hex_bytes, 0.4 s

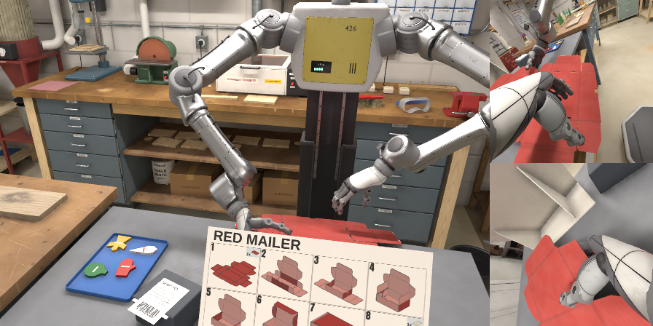R 94 662 868, 94 21 -28, -35 54 -76, 75, tips 11 5 134, 25 96 135, 7 97 135, -12 97 132. L 335 683 1111, -10 98 15, 95 5 31, 86, tips 10 0 134, 25 -102 135, 7 -102 135, -11 -103 132. Base. Camera 1568, 0 43 90, 100 1 0

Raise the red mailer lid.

7FF8057FD8008008004828008008008008008008008008008008008009D676B8DF77972FB540C07F683D8008017C28008017C18017FF7C5801800800800
